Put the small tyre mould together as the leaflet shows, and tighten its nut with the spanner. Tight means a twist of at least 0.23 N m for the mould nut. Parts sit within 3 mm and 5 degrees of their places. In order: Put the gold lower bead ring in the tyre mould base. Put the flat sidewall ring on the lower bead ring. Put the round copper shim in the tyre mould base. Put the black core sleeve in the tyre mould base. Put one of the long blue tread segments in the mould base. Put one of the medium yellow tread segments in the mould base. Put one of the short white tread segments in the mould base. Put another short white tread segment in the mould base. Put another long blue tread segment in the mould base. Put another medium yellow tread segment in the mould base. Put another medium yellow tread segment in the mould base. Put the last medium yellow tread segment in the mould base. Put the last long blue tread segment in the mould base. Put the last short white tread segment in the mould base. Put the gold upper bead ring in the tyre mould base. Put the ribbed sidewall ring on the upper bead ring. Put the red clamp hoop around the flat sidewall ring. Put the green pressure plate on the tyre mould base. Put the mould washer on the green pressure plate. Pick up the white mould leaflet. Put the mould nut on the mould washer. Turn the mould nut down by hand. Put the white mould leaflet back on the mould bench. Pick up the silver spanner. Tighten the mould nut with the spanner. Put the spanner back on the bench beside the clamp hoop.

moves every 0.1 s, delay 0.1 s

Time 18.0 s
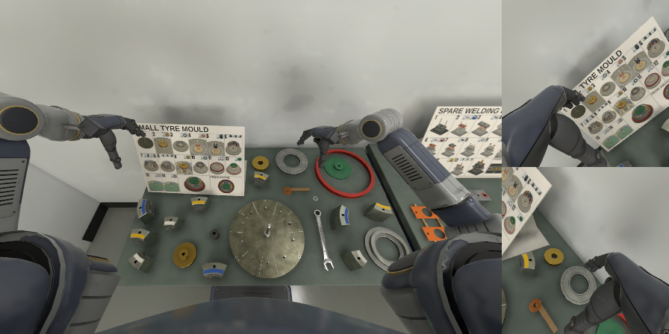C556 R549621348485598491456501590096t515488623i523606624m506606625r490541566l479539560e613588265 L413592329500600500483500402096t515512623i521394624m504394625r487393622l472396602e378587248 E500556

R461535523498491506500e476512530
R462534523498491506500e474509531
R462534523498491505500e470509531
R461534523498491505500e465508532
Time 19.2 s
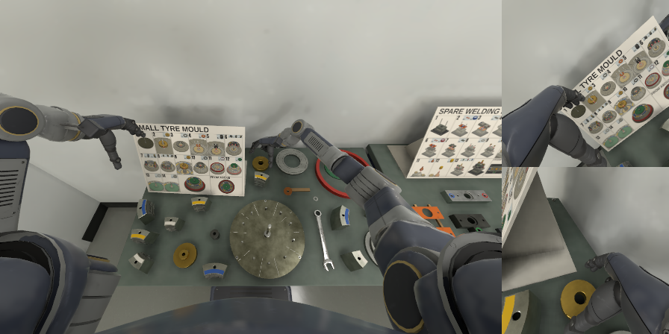C556 R510659370474593473429501570096t515488623i523606624m506606625r490541566l479539560e575597298 L413592328500600500483500402096t515512623i521394624m504394625r487393622l472396602e379587247 E500556

Rt500502501i500497501m500498500
R501508500t500510501i500487501m500490500
R502520501t500511501i500486501m500488500
R502523501t500513501i501489500m500488500
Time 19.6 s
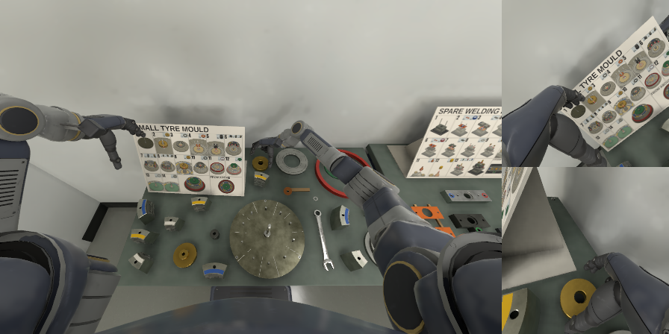C556 R510662371474593473429500570088t515495624i523596626m506600625r490541566l479539560e574598298 L413592328500600500483500402096t515512623i521394624m504394625r487393622l472396602e379587247 E500556

R501518500t500512500i501490500m500488500
R501510499t500511500i500496500m500489500
R501504498t499509501m500498500r500500499l500500499
Rt499523500i498491500m500493499r500500497l501500497
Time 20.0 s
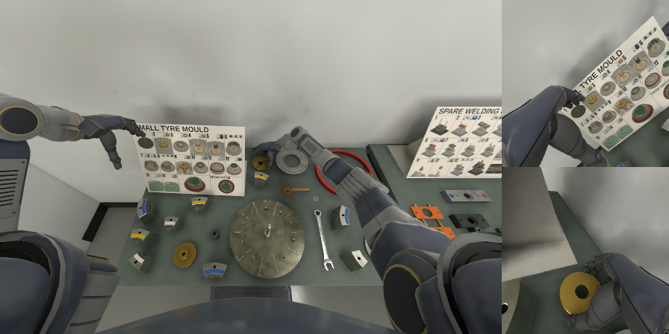C556 R510668371473593473429500571074t516501624i524590625m506590625r490541566l478539560e569599299 L413592329500600500483500402096t515512623i521394624m504394625r487393622l472396602e379587247 E500556

Rt500536497i498484500m500486498
Rt501537496i498482500m500485498r500500497l501501497
Rt501538495i498481499m500483498r500500497l501500497
Rr500500497l501500497
Rr500500497l500500498
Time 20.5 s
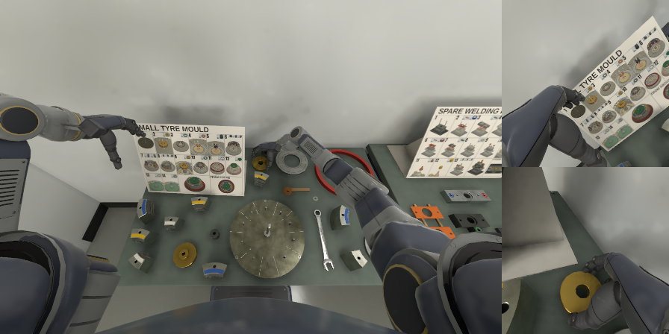C556 R510668371474593473429500571072t516503625i524589626m506590625r490540562l479539555e569599299 L413592329500600500483500402096t515512623i521394624m504394625r487393622l472396602e379587248 E500556

Rr500500497l500500498
hold
Rr500501498l500501498
hold
hold
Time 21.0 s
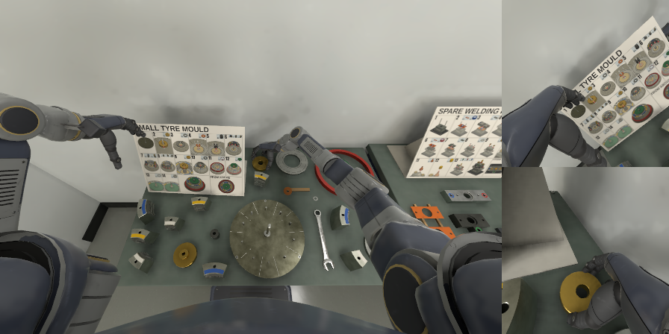C556 R510668371474593473429500571071t516503625i524589626m506590625r490541558l479540552e569599299 L413592329500600500483500402096t515512623i521394624m504394625r487393622l472396602e379587248 E500556

R501498499t500537495r499501499l500501499
R501492499
R501481499e512494501
R501468500r500501499l500501499e516490501
R501460499e515489502
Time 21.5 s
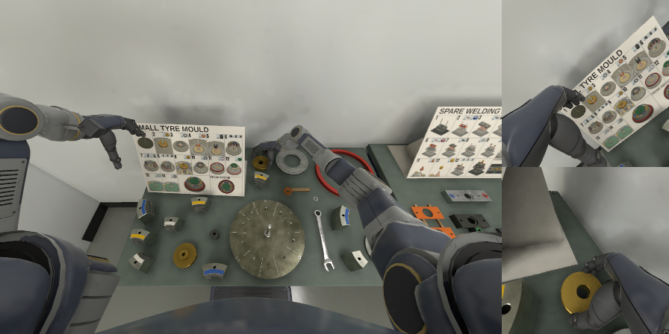C556 R511666370474593473429501571072t513503624i524589626m506590625r490542557l478541551e572598298 L413592328500600500483500402096t515512623i521394624m504394625r487393622l472396602e379587247 E500556

R501460498t504537495m500482497r500501499e513489502
R501462499e511488503
R501464499e510486504
R500464499500500501500t505537495e509486504
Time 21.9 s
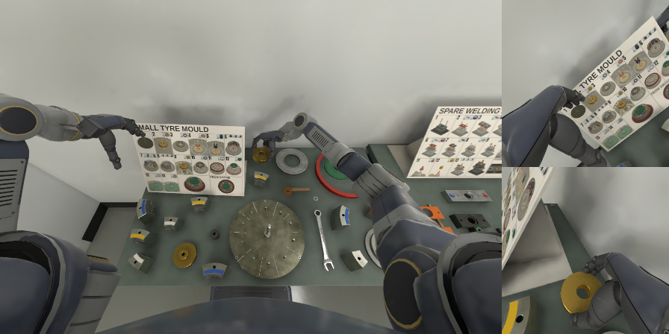C556 R511650371474593474429500571071t513503624i524589626m506590625r490543556l478542550e578594298 L413592328500600500483500402096t515512623i521394624m504394625r487393622l472396602e378587247 E500556

R500464499e507487504
R501463499e506486505
R501463499e506485506
R501468494e508488502
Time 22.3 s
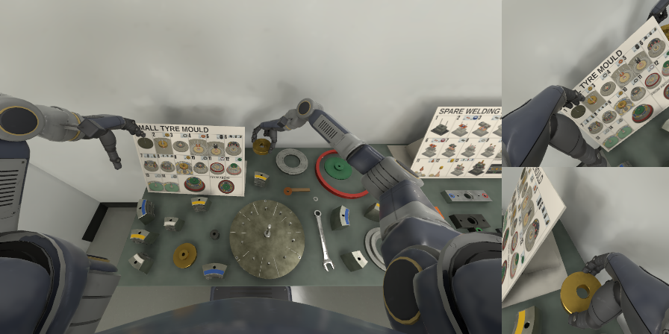C556 R510633371473593474429500571071t514503625i524589626m506590625r490543556l478542550e584587300 L413592328500600500483500402096t515512623i521394624m504394625r487393622l472396602e379587247 E500556

R501474487e510492498
R502482474e516500490
R503491459e523508480
R503497447e526513472
